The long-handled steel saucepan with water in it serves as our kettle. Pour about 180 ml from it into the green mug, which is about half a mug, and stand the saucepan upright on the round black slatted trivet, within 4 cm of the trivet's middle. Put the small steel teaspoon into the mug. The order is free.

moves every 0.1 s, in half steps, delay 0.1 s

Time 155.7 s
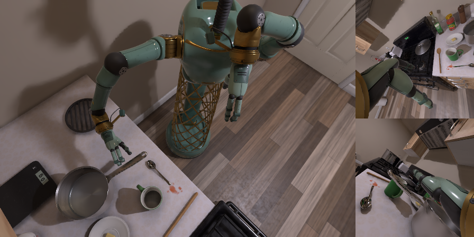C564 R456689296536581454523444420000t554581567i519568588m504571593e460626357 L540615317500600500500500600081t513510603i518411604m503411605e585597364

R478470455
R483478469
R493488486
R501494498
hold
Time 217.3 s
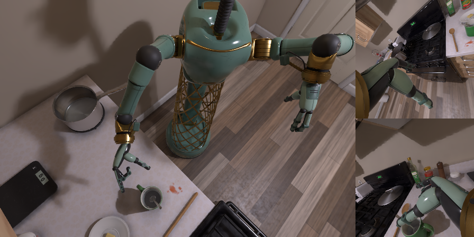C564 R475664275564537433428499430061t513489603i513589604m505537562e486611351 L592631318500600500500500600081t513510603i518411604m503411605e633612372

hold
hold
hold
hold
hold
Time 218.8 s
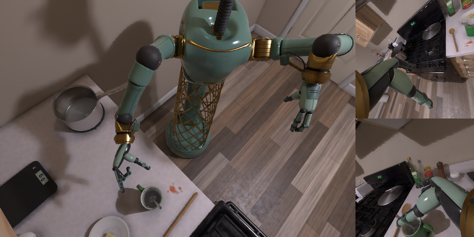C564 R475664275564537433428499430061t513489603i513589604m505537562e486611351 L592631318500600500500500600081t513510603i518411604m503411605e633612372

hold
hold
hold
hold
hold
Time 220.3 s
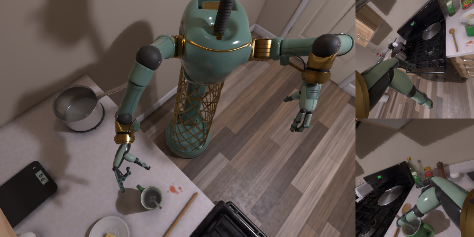C564 R475664275564537433428499430061t513489603i513589604m505537562e486611351 L592631318500600500500500600081t513510603i518411604m503411605e633612372

hold
hold
hold
hold
hold
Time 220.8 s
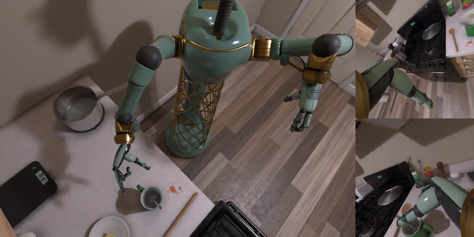C564 R475664275564537433428499430061t513489603i513589604m505537562e486611351 L592631318500600500500500600081t513510603i518411604m503411605e633612372

hold
hold
hold
hold
hold
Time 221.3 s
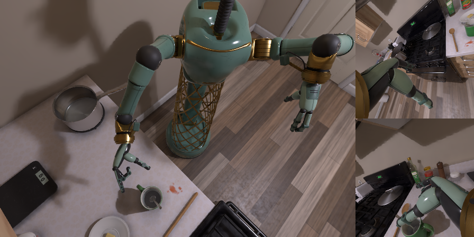C564 R475664275564537433428499430061t513489603i513589604m505537562e486611351 L592631318500600500500500600081t513510603i518411604m503411605e633612372

hold
hold
hold
hold
hold
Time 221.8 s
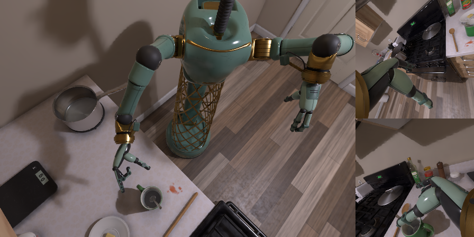C564 R475664275564537433428499430061t513489603i513589604m505537562e486611351 L592631318500600500500500600081t513510603i518411604m503411605e633612372

hold
hold
hold
hold
hold
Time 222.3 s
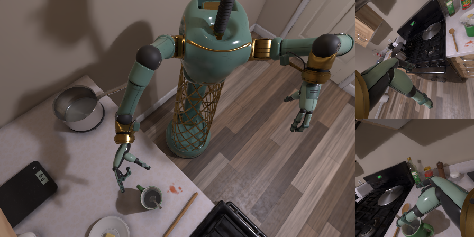C564 R475664275564537433428499430061t513489603i513589604m505537562e486611351 L592631318500600500500500600081t513510603i518411604m503411605e633612372

hold
hold
hold
hold
hold
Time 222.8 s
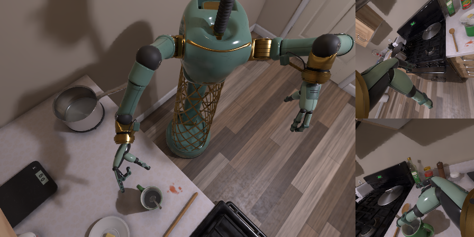C564 R475664275564537433428499430061t513489603i513589604m505537562e486611351 L592631318500600500500500600081t513510603i518411604m503411605e633612372

hold
hold
hold
hold
hold
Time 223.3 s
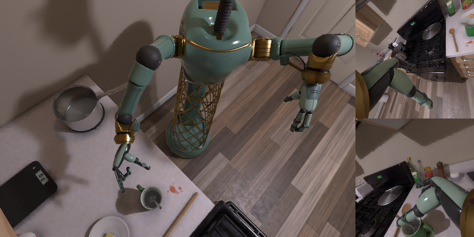C564 R475664275564537433428499430061t513489603i513589604m505537562e486611351 L592631318500600500500500600081t513510603i518411604m503411605e633612372

hold
hold
hold
hold
hold
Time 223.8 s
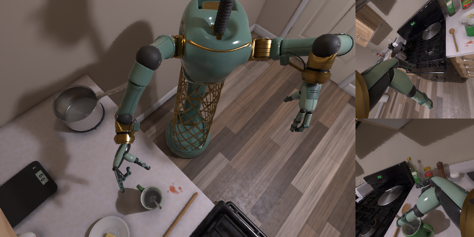C564 R475664275564537433428499430061t513489603i513589604m505537562e486611351 L592631318500600500500500600081t513510603i518411604m503411605e633612372

hold
hold
hold
hold
hold
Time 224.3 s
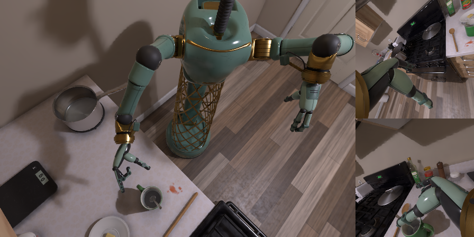C564 R475664275564537433428499430061t513489603i513589604m505537562e486611351 L592631318500600500500500600081t513510603i518411604m503411605e633612372

hold
hold
hold
hold
hold
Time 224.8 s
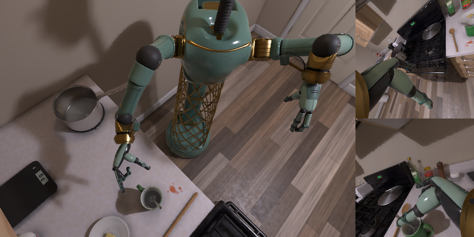C564 R475664275564537433428499430061t513489603i513589604m505537562e486611351 L592631318500600500500500600081t513510603i518411604m503411605e633612372

hold
hold
hold
hold
hold
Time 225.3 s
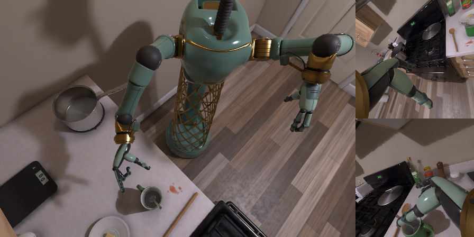C564 R475664275564537433428499430061t513489603i513589604m505537562e486611351 L592631318500600500500500600081t513510603i518411604m503411605e633612372

done
